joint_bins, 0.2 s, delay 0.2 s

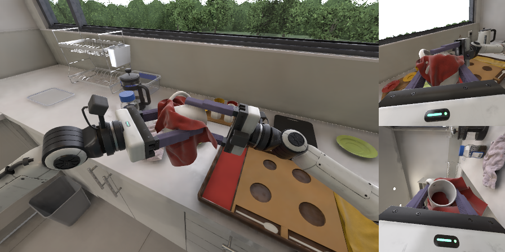R joints 33 47 -40 115 131 -24 26, 485 -18 236, 34 93 13, -3 15 -99, 78. L joints 44 45 -46 128 60 -32 6, 471 -20 236, 48 -87 -14, -88 -47 -5, 80. Torso joints 337. Base. Head -3 39. Camera 156 -5 468, 78 -4 -63, -5 -100 0

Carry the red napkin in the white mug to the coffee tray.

128 128 128 128 128 128 128 138 128 128 128 128 128 128 128 190 128 128 128 128 128 128
